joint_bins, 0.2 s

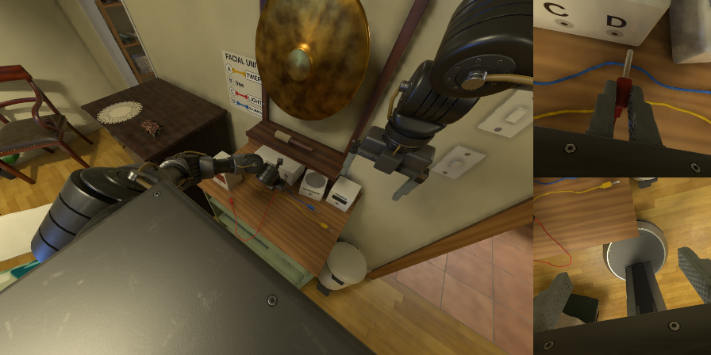R joints 119 0 -99 97 -77 28 -172, 457 10 467, 0 0 -100, 0 -100 0, 110. L joints 33 42 -54 91 -41 -47 92, 567 312 78, 50 -2 -87, -4 -100 0, 14. Torso joints 889. Base. Camera 110 47 798, 49 38 -78, 61 -79 0

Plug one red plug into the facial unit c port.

128 128 128 128 128 128 128 255 125 134 128 119 138 139 121 1 127 128 128 128
